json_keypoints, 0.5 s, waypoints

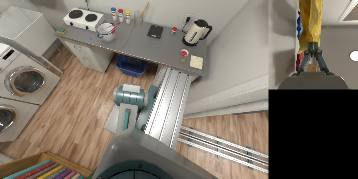R -279 876 230, -47 22 85, -2 -97 24, 2. Base. Camera -23 119 825, 15 -33 -93, -92 -40 0
{"arm": {"points": [-221.9, 849.3, 127.7, -278.6, 886.2, 227.4, -279.1, 865.0, 232.6]}, "base": [0.0, 0.0, 0.000]}

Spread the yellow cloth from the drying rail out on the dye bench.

{"arm": {"points": [-202.9, 780.4, 148.1, -241.7, 848.1, 239.8, -239.7, 831.5, 250.7]}, "base": [0.1, 0.0, 0.000]}
